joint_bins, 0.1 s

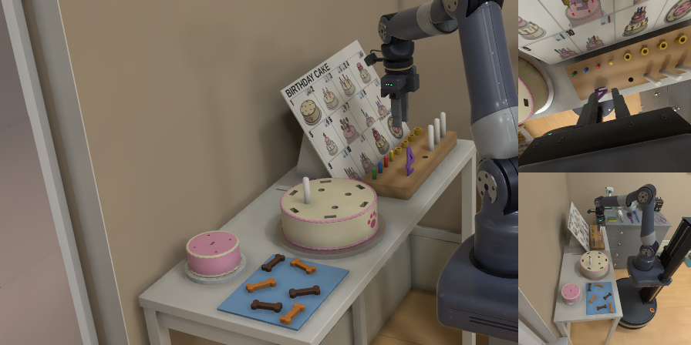R joints 40 27 82 0 72 -39, 405 -284 999, 0 1 -100, 0 -100 -1, 28. Torso joints 465. Base. Camera -323 1450 1740, 50 -76 -41, -85 -51 -11

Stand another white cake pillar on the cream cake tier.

136 135 120 128 129 120 65 128 128 128 128
